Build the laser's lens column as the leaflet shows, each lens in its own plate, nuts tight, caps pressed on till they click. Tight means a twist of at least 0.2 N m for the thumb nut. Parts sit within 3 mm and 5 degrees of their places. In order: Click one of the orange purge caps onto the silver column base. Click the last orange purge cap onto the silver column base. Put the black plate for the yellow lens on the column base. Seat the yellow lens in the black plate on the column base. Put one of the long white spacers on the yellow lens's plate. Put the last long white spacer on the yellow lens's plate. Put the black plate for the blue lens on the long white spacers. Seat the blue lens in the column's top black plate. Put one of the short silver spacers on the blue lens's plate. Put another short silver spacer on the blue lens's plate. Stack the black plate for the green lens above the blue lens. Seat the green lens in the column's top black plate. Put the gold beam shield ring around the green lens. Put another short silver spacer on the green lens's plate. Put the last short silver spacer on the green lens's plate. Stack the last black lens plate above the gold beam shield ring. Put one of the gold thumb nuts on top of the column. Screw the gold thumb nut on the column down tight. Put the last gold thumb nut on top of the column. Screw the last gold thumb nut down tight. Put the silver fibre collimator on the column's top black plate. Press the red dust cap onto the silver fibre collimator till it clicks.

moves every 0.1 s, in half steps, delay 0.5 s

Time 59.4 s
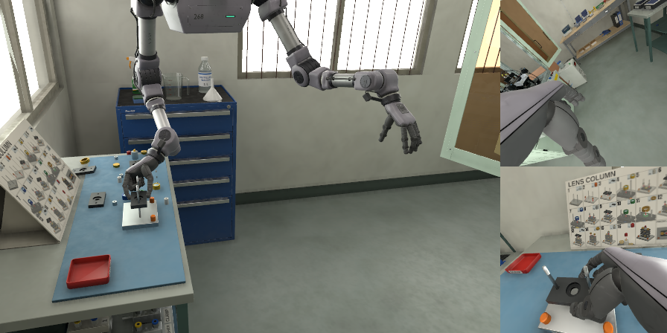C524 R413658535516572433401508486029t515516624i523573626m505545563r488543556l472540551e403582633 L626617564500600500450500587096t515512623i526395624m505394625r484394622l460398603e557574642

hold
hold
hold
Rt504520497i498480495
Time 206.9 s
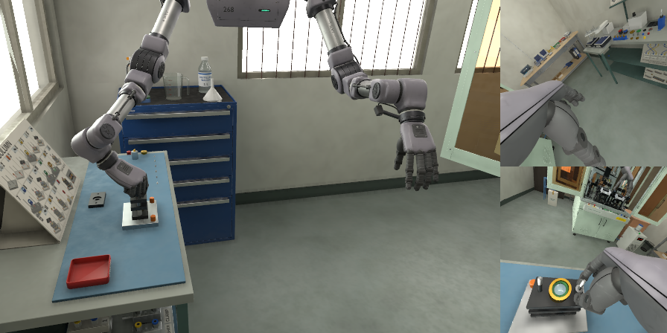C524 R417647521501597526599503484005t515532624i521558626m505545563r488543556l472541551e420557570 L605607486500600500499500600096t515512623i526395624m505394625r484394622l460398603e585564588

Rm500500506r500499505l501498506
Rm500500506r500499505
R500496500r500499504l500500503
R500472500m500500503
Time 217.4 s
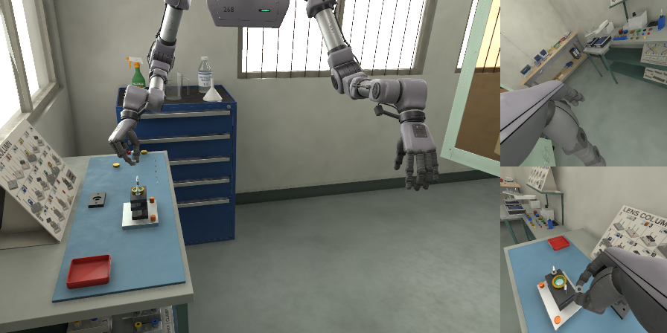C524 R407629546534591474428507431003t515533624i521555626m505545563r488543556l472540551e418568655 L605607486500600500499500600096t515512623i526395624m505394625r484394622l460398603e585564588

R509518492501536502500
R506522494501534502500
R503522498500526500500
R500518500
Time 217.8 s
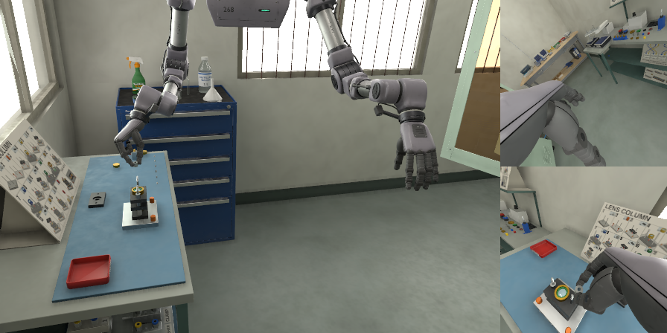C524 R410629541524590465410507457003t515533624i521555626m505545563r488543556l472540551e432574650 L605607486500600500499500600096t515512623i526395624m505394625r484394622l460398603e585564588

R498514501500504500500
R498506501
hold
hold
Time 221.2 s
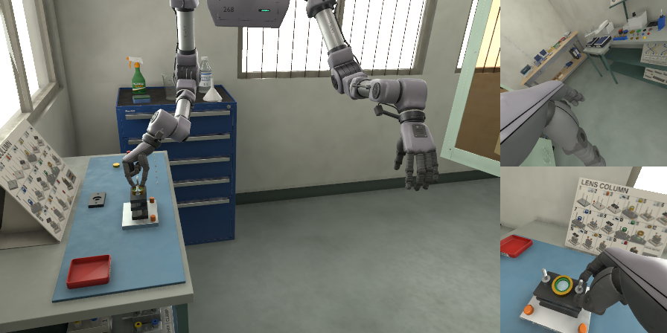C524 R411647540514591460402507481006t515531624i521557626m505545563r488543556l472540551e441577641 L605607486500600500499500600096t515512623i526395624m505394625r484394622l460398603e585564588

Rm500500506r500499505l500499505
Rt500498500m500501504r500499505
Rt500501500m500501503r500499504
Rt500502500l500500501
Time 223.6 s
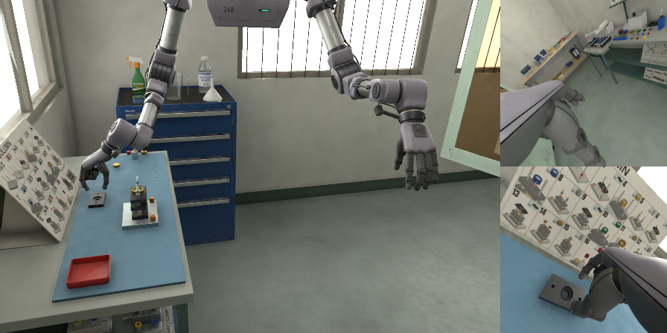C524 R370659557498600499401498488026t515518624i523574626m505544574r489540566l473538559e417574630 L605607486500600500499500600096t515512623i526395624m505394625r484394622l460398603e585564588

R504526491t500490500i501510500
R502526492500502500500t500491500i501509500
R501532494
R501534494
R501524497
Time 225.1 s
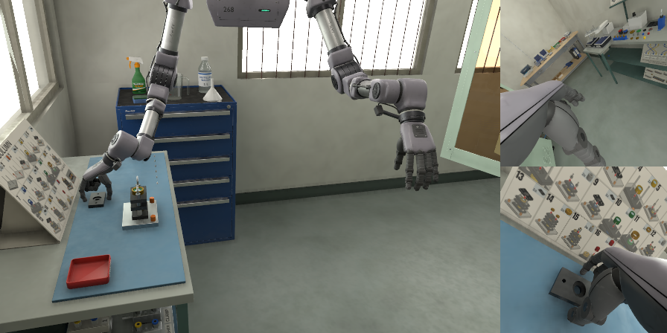C524 R370668555498600499401498489041t515508624i524585626m505544574r489540566l473538559e421576622 L605607486500600500499500600096t515512623i526395624m505394625r484394622l460398603e585564588

Rt500503500i499495500
Rt500504500i499494500
Rt500503500
Rt501513498i499487497m500500498r500500498l500500498
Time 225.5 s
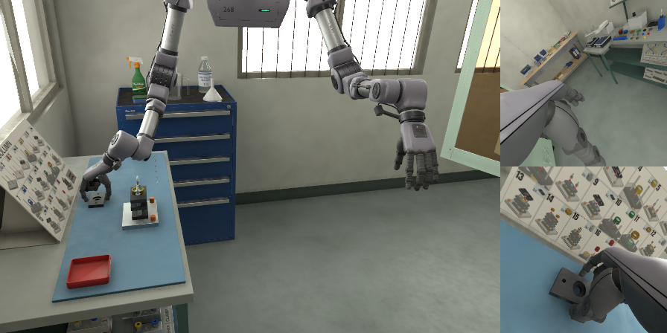C524 R370668555498600499401498489033t515513624i523580626m505544574r489540566l473538559e421576622 L605607486500600500499500600096t515512623i526395624m505394625r484394622l460398603e585564588

Rt502523496i498478494m500500497r500500497
Rt502526494i498475492m500500497l500500497
Rt503528494i498474492m500500497r500500497
Rm500500497r500500497l500500498
Rt505527494m500500497l500500498
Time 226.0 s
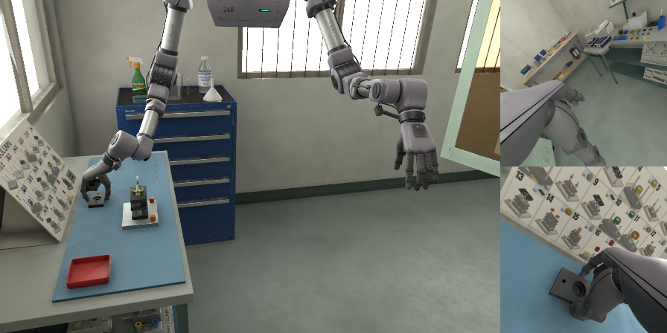C524 R370668555498600499401498489030t515514624i523576626m505544574r489540566l473538559e421576622 L605607486500600500499500600096t515512623i526395624m505394625r484394622l460398603e585564588

Rm500500497r500500497l500500498
R500498500
R500488500t506527494m500500497r500501497l500501498
R502472499
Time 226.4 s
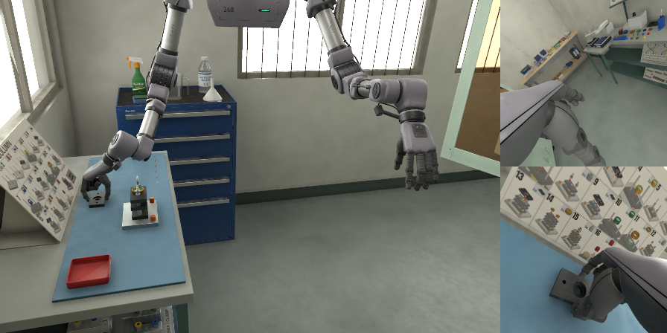C524 R370668555498600499401498489028t513516624i523574625m505544570r489540562l473538556e421576622 L605607486500600500499500600096t515512623i526395624m505394625r484394622l460398603e585564588

R514444492m500500497r500501498l500501498
R530418484
R549414472
R565420464m500501499r500501499l500501499
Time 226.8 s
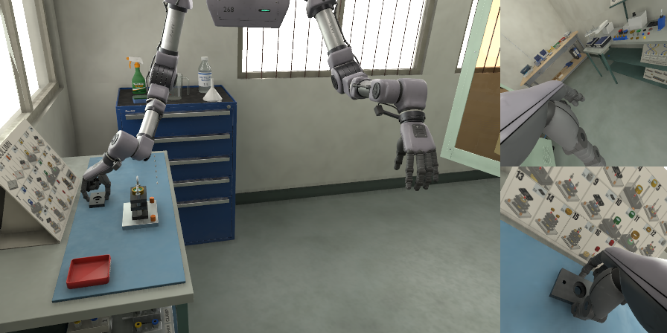C524 R370668555499600499401498489028t513516624i523574625m505544567r489540559l473538554e420576622 L605607486500600500499500600096t515512623i526395624m505394625r484394622l460398603e585564588

R576426459
R578428458502502499500
R580434455
R583440452
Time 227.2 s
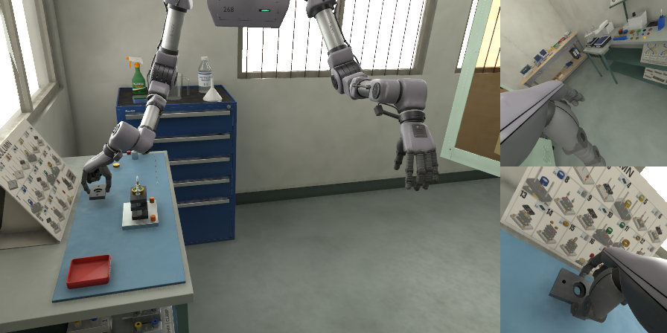C524 R375655553498600499401498489028t514516624i523574625m505544564r488541557l473539552e421575629 L605607486500600500499500600096t515512623i526395624m505394625r484394622l460398603e585564588

R588446452
R587458455501500502500
R576488459
R558518468500502500500
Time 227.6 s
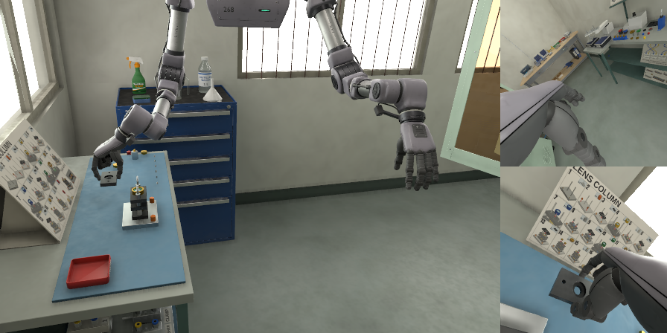C524 R392638543499600500401498490028t514516624i523574625m505545563r488542556l472540551e432578626 L605607486500600500499500600096t515512623i526395624m505394625r484394622l460398603e585564588

R532526483
R510516494
R500508500
hold
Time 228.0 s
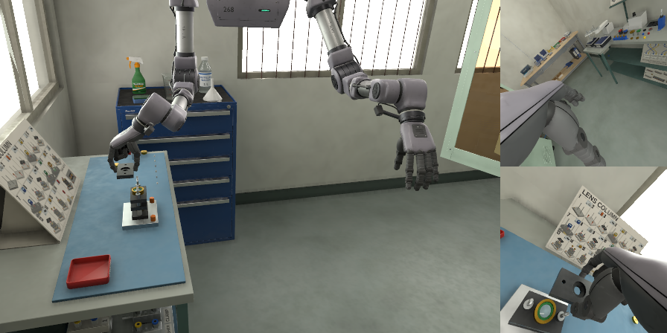C524 R408630535498600500401498490029t514516624i523574625m505545563r488542556l472540551e448578617 L605607486500600500499500600096t515512623i526395624m505394625r484394622l460398603e585564588

hold
hold
hold
R498502501
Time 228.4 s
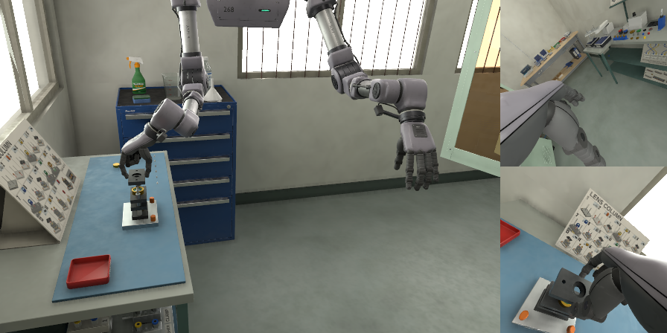C524 R414634532498600500400498491028t514516624i523574625m505545563r488542556l472540551e451578615 L605607486500600500499500600096t515512623i526395624m505394625r484394622l460398603e585564588

R498504501500498500500
R499508503t506528493r500501500l500501499
R500508500
R500508500
R500508500
R500508500
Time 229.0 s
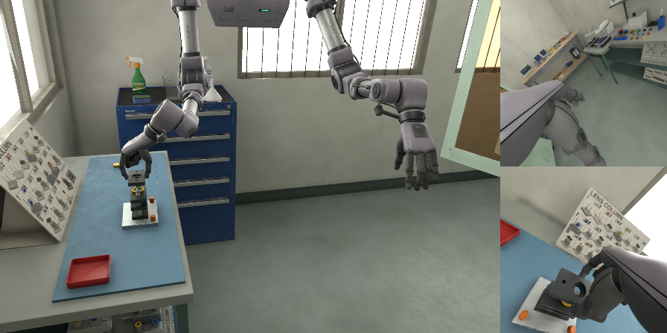C524 R414635532498600500400498490028t514516624i523574625m505545563r488542556l472540551e450578615 L605607486500600500499500600096t515512623i526395624m505394625r484394622l460398603e585564588

hold
hold
hold
R500522500
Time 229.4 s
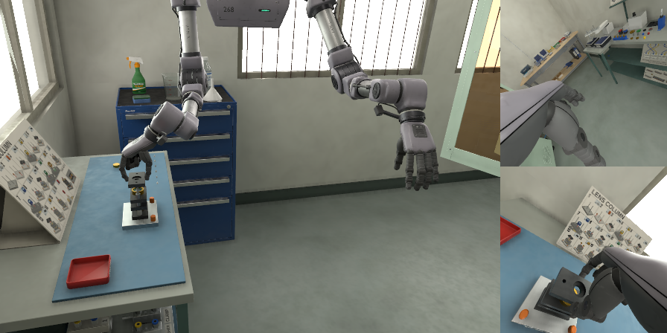C524 R414637532498600500401498490028t515516624i523574626m505545563r488543556l472540550e450578615 L605607486500600500499500600096t515512623i526395624m505394625r484394622l460398603e585564588

R500540500
R500532500
R500510500
hold
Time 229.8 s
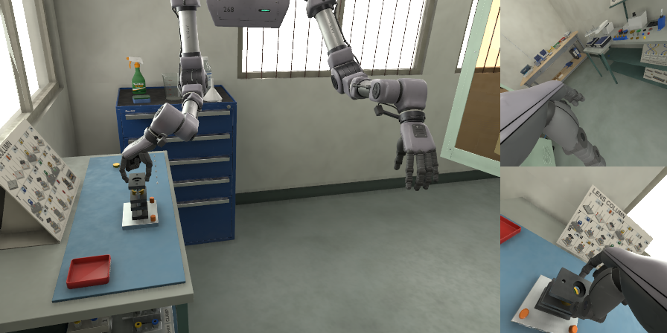C524 R414637532498600500401498490028t515516624i523574625m505545563r488543556l472540550e450578615 L605607486500600500499500600096t515512623i526395624m505394625r484394622l460398603e585564588

hold
R500500500t503521496i498480495
Rt501507499i499493499
Rt500499500i500501500
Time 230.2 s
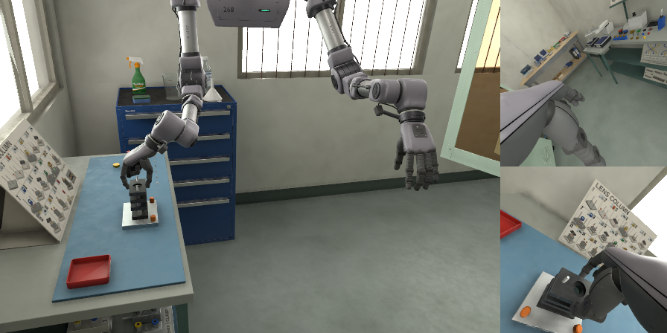C524 R414643532498600500401498490028t515516624i523574626m505545563r488543556l472540550e450578614 L605607486500600500499500600096t515512623i526395624m505394625r484394622l460398603e585564588

hold
Rt500499500
Ri500501500
Rt500498500i500502500
Rt501495500i501506500m500499503r500499503l500499502
Rt501496500m500499507r500498506l501498505
Rt500498500i500503500m500498507r500497507l501498506
R500496500t500501500m500500506r500498506l501498506
R500476500m500500505r500499504l500499504
R500456500r500500503
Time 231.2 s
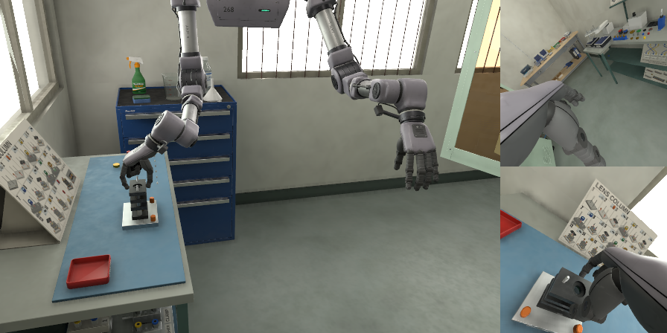C524 R414643532498600500401498490036t515511624i523580626m505544565r488543557l472540551e450578614 L605607486500600500499500600096t515512623i526395624m505394625r484394622l460398603e585564588

R500450500l500500501
R500458500l500500501
R500474500
R500492500
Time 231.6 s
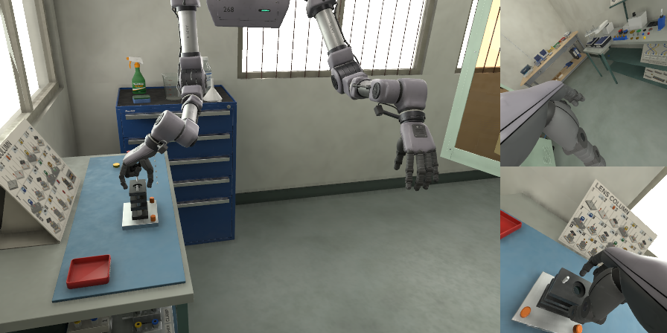C524 R414641532498600500401498490037t515511624i524582626m505543572r489540564l473537558e450578614 L605607486500600500499500600096t515512623i526395624m505394625r484394622l460398603e585564588

hold
hold
hold
Rt500498501i500503501m500500505
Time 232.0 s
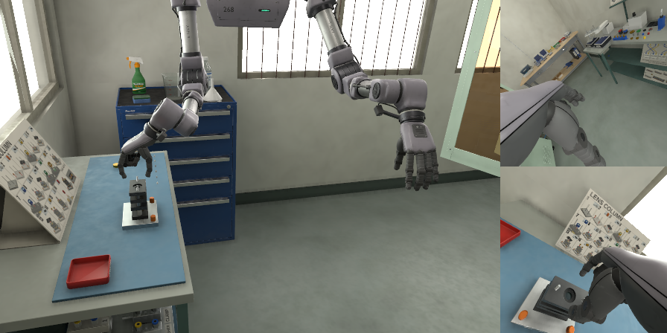C524 R414632532498600500401498490037t515511624i524582626m505543574r489540566l473537559e451578615 L605607486500600500499500600096t515512623i526395624m505394625r484394622l460398603e585564588

Rt500491501i501510501m500502521
Rt500483500i502519500m500523542
Rt500480498i502519498m500555545
Rt500485498i501511498m500554530
Ri501505498m500537510
Rm500519500
hold
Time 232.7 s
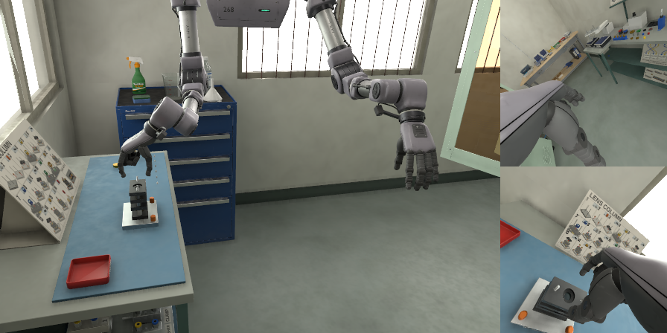C524 R414632532498600500400498490051t515503625i525592627m505546596r489540566l473537559e451578615 L605607486500600500499500600096t515512623i526395624m505394625r484394622l460398603e585564588

R499496503t500501500i500501499m500499499
R491482520500498500500t500504502i500498500m500491500
R479472542502496499500t500508502i500495500m500488500
R464490567502496499500t500510501i499494499m500489500
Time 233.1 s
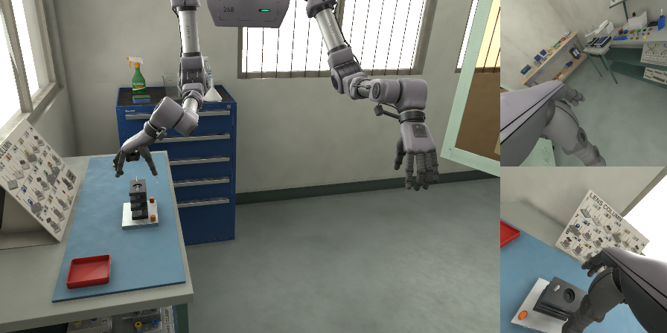C524 R414632532498600500401498490096t515488623i525601626m505601626r489540566l473537559e451578615 L605607486500600500499500600096t515512623i526395624m505394625r484394622l460398603e585564588

R454518585500496500500t500512500m500490500
R452532596500496500500m500489500
R451534599500496500500t500506499i500497499m500489500
R452532596500496500500t500507500i499494500m500489500
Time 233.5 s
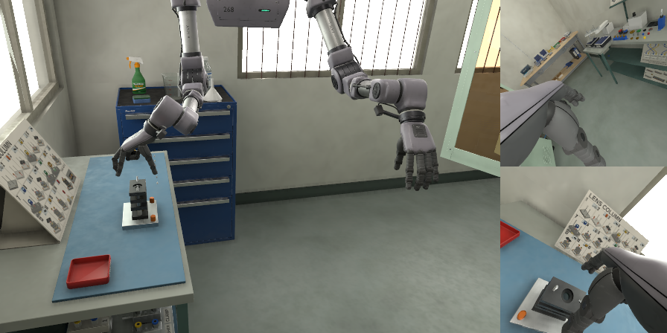C524 R413630535498600500401498489093t515490624i525597627m505598625r489540566l473537559e449578620 L606607486500600500499500600096t515512623i526395624m505394625r484394622l460398603e585564588

R452532596500496500500t500510500i499490500m500495500
R450534597500496500500t500511500i499490500m500495500
R450534597500496500500t500510500i499490500
R450534597500494500500t500502500i500500499m500496500
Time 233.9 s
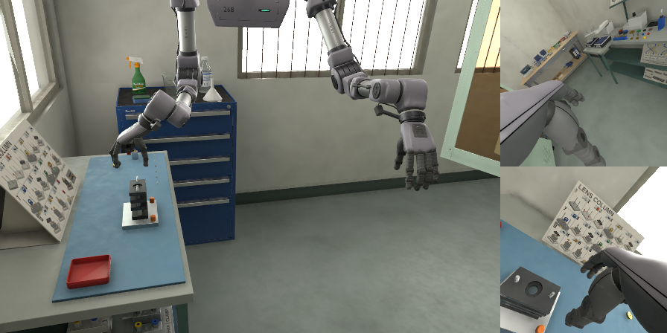C524 R403633553498600500401499486071t515503624i525592626m505585625r489540566l473537559e440577639 L605607486500600500499500600096t515512623i526395624m505394625r484394622l460398603e585564588

R450532597t500510498i500497499m500494498r500500498l500500498
R450532597499496498500t500501500i500497500m500501500r500500501l500500501
R453532595499494498500t500502500i500498500m500501500r500500501l500500501
R451534599t500498501i500498500m500503501r500500501l500500501
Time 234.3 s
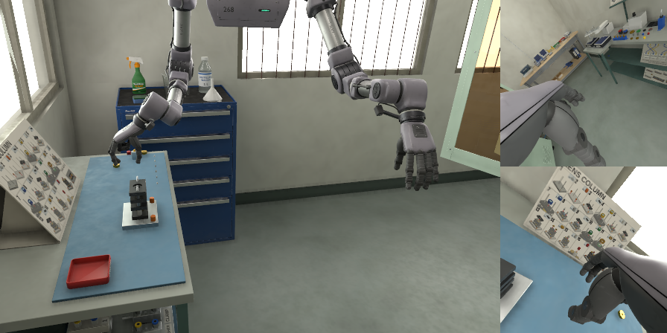C524 R393640573499600500401499483050t515514624i524581626m505577625r489540566l473537559e428570658 L605607486500600500499500600096t515512623i526395624m505394625r484394622l460398603e585564588

R452532596500496500500i500499500m500501500
R450532597500494500500
R452532596
R458528583500496500500
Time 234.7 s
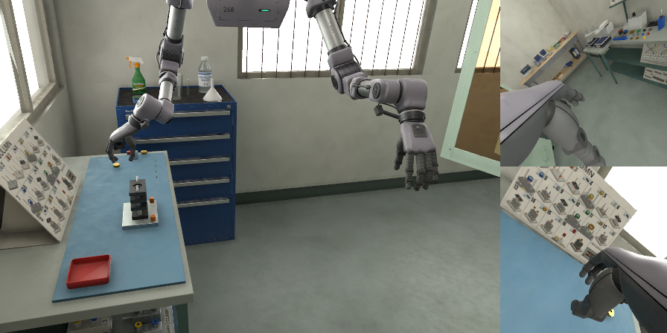C524 R383647594499600500402499479040t515520624i523577625m505573625r489540565l473537559e416558672 L605607486500600500499500600096t515512623i526395624m505394625r484394622l460398603e585564588

R464524570
R478514544502498499500
hold
hold
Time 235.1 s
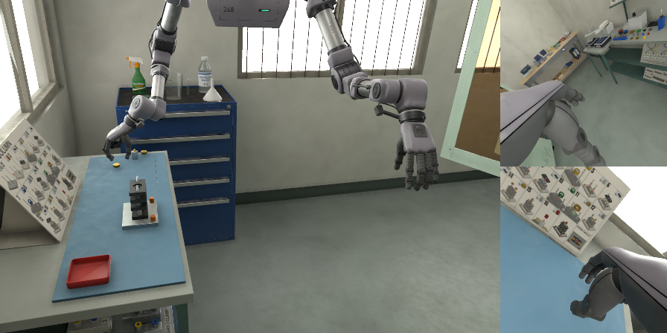C524 R372654614500600500403500476042t515519624i523576625m505575625r489540566l473537560e409549678 L605607486500600500499500600096t515512623i526395624m505394625r484394622l460398603e585564588

hold
hold
R494524499498500501500
R491546496
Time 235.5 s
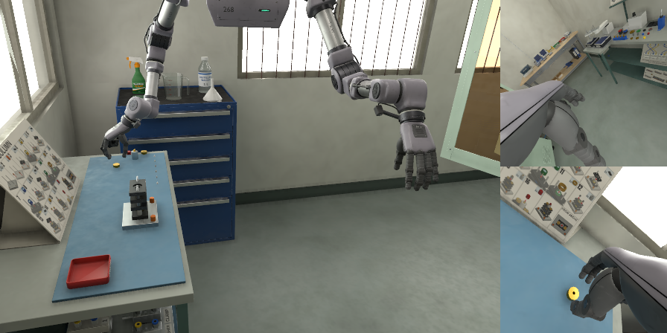C524 R366658626500600500404500474042t515519624i523575625m505575625r489540566l473537560e406546680 L605607486500600500499500600096t515512623i526395624m505394625r484394622l460398603e585564588

R492550495
R496540498499502498500
R498524501
R500508500500500500500
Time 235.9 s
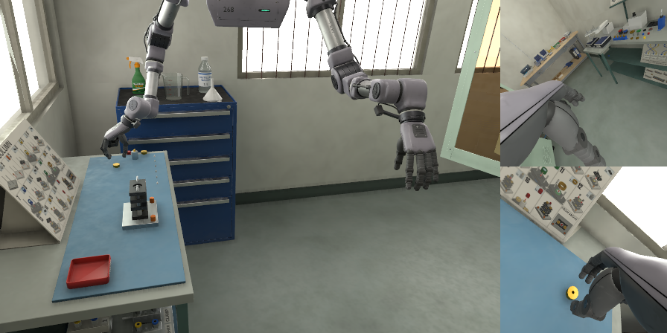C524 R366660626500600500403500474042t515519624i523575625m505575625r489540566l473537560e406547679 L605607486500600500499500600096t515512623i526395624m505394625r484394622l460398603e585564588

hold
hold
Rt500502500i500498500m500499500
Rt500505500i500495500m500495500
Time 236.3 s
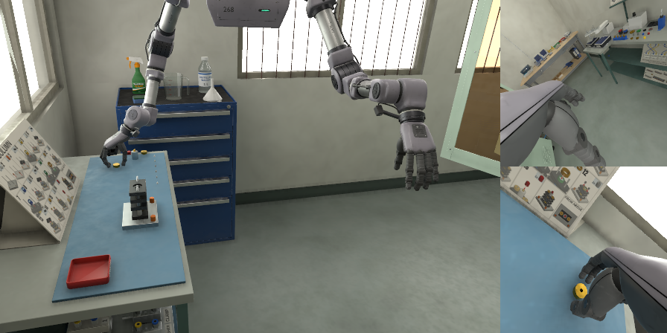C524 R365669626500600499403500475042t515519624i523575625m505575625r489540566l473537560e409554673 L605607486500600500499500600096t515512623i526395624m505394625r484394622l460398603e585564588

Rt500505500
Rt500505500i500495500m500495500
Rt500505500i500495500m500495500
Ri500495500m500495500
Rt500505500i500495500m500495500
Rt500505500i500495500m500495500
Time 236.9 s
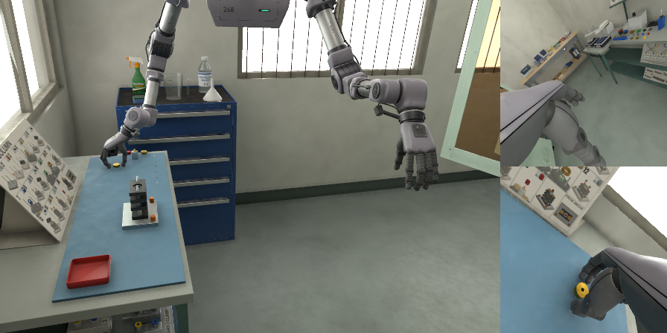C524 R365669626500600500403500474036t515521625i523572625m505572625r489540566l473537560e409554673 L605607486500600500499500600096t515512623i526395624m505394625r484394622l460398603e585564588

Rt500505500i500495500m500495500
Rt500501500i500497500m500501500
Rt500508498i500497499m500498499r500500499l500500499
Rt501515496i500495498m500495498r500500497l500500497
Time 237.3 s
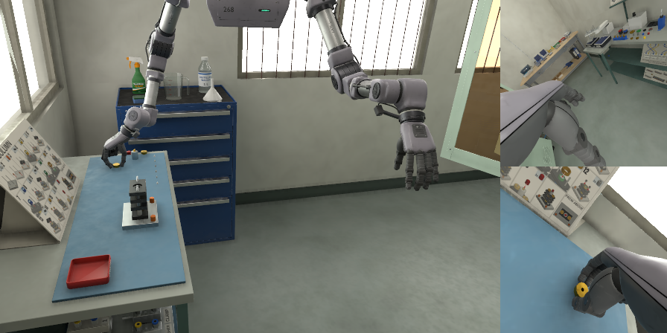C524 R365669626500600500403500474025t515526625i522566625m505566625r489540566l473537560e409554673 L605607486500600500499500600096t515512623i526395624m505394625r484394622l460398603e585564588

Rt501517495i500494498m500493497
Rt502513496r500500497
Ri499493498r500500497l500500498
Rm500493498l500500498
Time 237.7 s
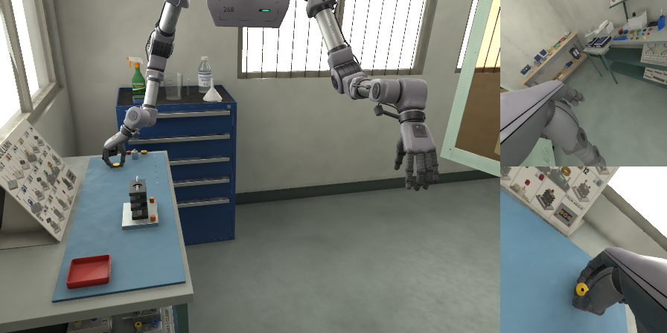C524 R365668626500600500403500474022t515527625i522563626m505565625r489540566l473537559e409554673 L605607486500600500499500600096t515512623i526395624m505394625r484394622l460398603e585564588

Rt501513497r500500497l500500498
R500498500t501514497i499492498m500493498r500501497l500500498
R500488500t501514496l500501498
R501474497500498500500t502515496m500492497r500501497l500501498
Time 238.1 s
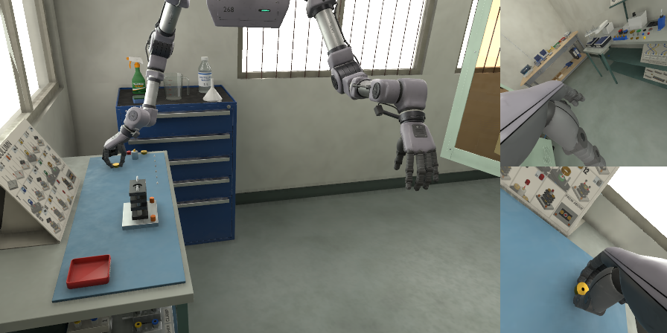C524 R365669626500600500403500474020t515529624i522564625m505564625r489540563l473537557e409554673 L605607486500600500499500600096t515512623i526395624m505394625r484394622l460398603e585564588

R510452478500490500500r500501498l500501498
R522438453500482500500r500501498
R535444428500478500500t502516496r500501499l500501499
R545460413500480500500t502517495i499491497m500491497r500501499l500501499
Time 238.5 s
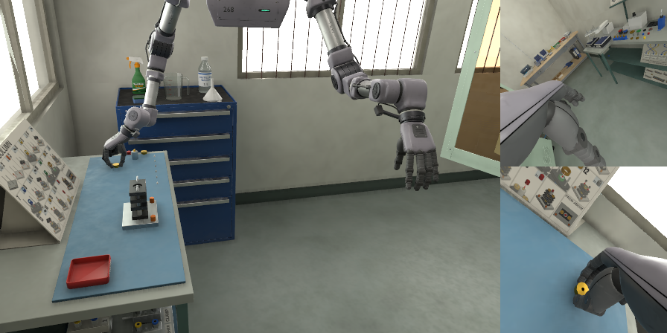C524 R365668626500600500403500474020t515529625i522563625m505564625r488541558l473538554e409553674 L605607486500600500499500600096t515512623i526395624m505394625r484394622l460398603e585564588

R549470405500480500500t502518494m500491496
R550470403500478500500l500501499
R548470404500478500500
R550470403497478499500
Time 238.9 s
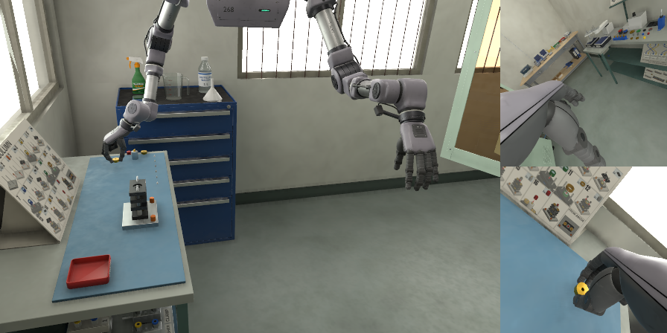C524 R368658619500600500406500466020t515529625i522563626m505564625r488542556l473539552e406548678 L605607486500600500499500600096t515512623i526395624m505394625r484394622l460398603e585564588

R550470403497478499500
R548470404500480500500
R548468404500480500500
R548468404500478500500
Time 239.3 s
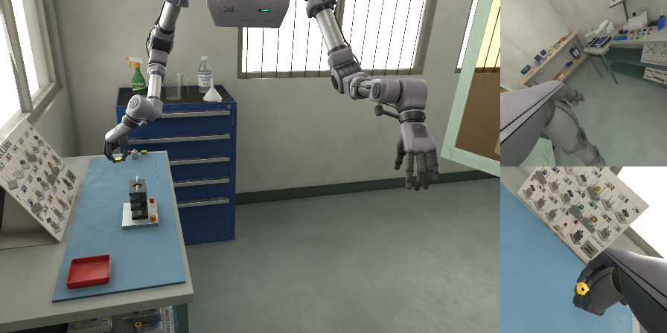C524 R378651599500600500412500452019t515529624i522563625m505563625r488543556l472540551e410553674 L605607486500600500499500600096t515512623i526395624m505394625r484394622l460398603e585564588

R548470404499478498500
R548470404499480498500
R550468403500478500500
R550468403500478500500
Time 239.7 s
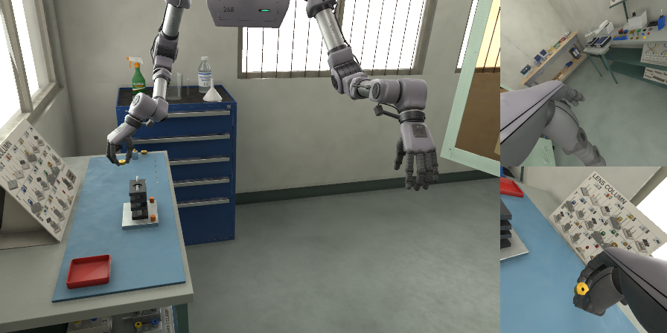C524 R389645579500600499421500439019t515529624i522563625m505563625r488543556l472540551e417562667 L605607486500600500499500600096t515512623i526395624m505394625r484394622l460398603e585564588

R548468404500478500500
R548468404500478500500
R548470404499480498500
R548474406499480498500
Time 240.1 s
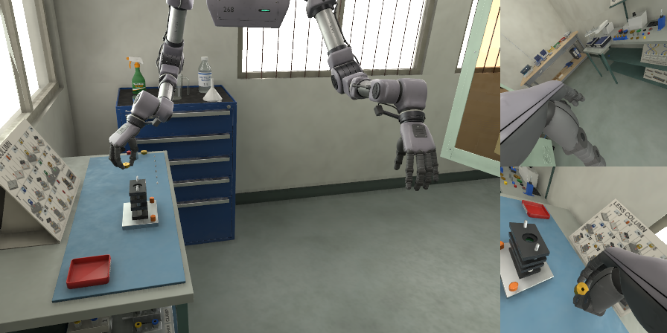C524 R399638559501600499431500427019t515529624i522563625m505563625r488543556l472540551e425571654 L605607486500600500499500600096t515512623i526395624m505394625r484394622l460398603e585564588

R539500423500478500500
R530524443500478500500
R516528469
R505518490
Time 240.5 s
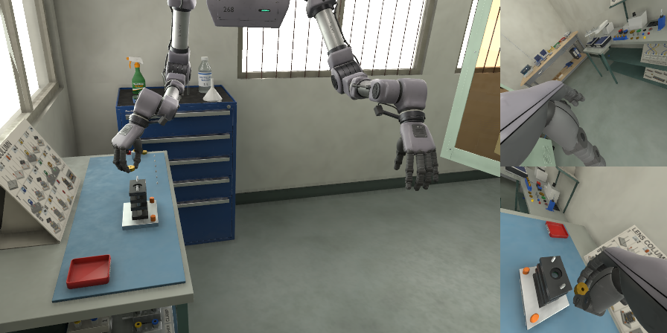C524 R411631535501600499445500416019t515529624i522563625m505563625r488543556l472540551e434577637 L605607486500600500499500600096t515512623i526395624m505394625r484394622l460398603e585564588

R498510501
hold
hold
hold
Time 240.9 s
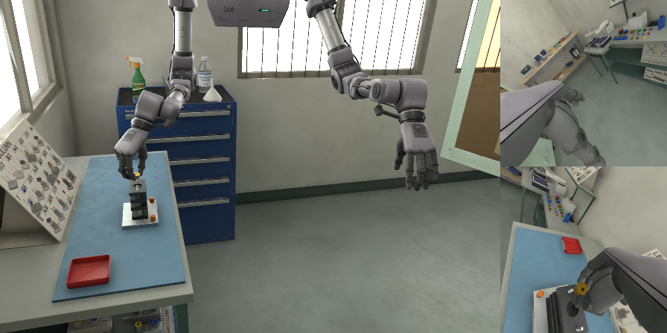C524 R417633523501600500457500410019t515529624i522563625m505563625r488543556l472540551e439578625 L605607486500600500499500600096t515512623i526395624m505394625r484394622l460398603e585564588

hold
R500502500498498501500
R500504500
R498506501
